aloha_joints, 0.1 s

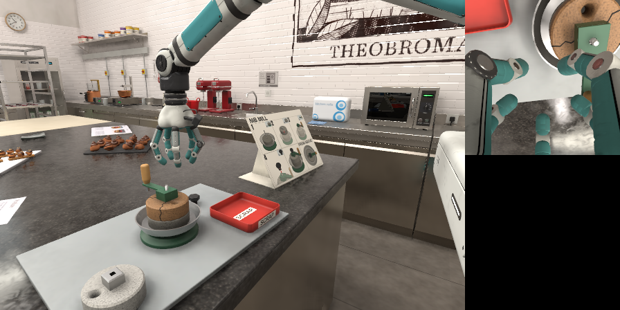R joints 7 53 65 0 61 -26, 740 -78 200, 0 -1 -100, 94 33 0, 65, tips 0 -37 147, 37 -12 147, 25 34 147, -25 35 147, -37 -12 147. Torso joints 867. Camera 229 457 411, 51 -82 -27, -85 -53 -1
[0.114, 0.932, 1.140, -0.005, 1.063, -0.450, 0.41, 0.000, -0.037, 0.147, 0.037, -0.012, 0.147, 0.025, 0.034, 0.147, -0.025, 0.035, 0.147, -0.037, -0.012, 0.147, 0.867]

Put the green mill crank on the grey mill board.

[0.092, 0.904, 1.172, 0.002, 1.065, -0.274, 0.41, 0.000, -0.038, 0.147, 0.036, -0.012, 0.147, 0.025, 0.035, 0.147, -0.025, 0.035, 0.147, -0.037, -0.011, 0.147, 0.867]
